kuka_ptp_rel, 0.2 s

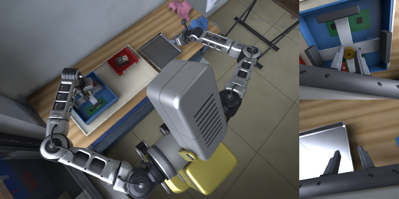R joints 70 75 -86 89 -105 36 15, 548 -444 859, 64 6 -77, 9 -100 0, 44. L joints 96 34 -101 76 -83 83 -159, 534 196 908, 0 -1 -100, 36 93 -1, 27. Torso joints 371. Base. Camera 112 178 1746, 22 -25 -94, -63 -78 6

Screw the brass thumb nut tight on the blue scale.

R: PTP_REL {A1 -1.74, A2 -2.30, A3 -0.47, A4 -2.99, A5 -0.32, A6 -2.28, A7 -0.26}
L: PTP_REL {A1 -0.01, A2 -0.03, A3 0.00, A4 -0.05, A5 0.00, A6 0.00, A7 -0.02}
L: GRIP(0.1)
